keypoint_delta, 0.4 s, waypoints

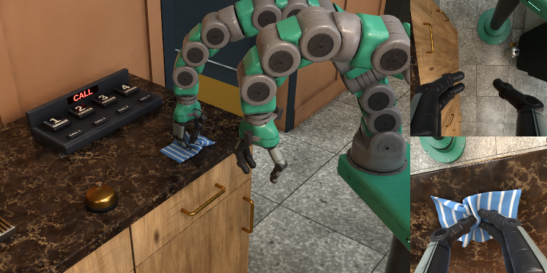R -62 889 1394, 0 100 0, -73 0 -69, 1, tips 0 -12 146, 12 7 147, -12 6 147. L 117 705 987, 9 99 10, 74 0 -67, 50, tips 0 35 146, 12 -33 146, -12 -33 147. Camera 907, -1 53 85, 100 1 0

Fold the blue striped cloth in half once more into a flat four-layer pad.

R497472496496500497503500503t500508497i500493498m500493498 L500500500503500497497500503t500500500i500500500m500499500
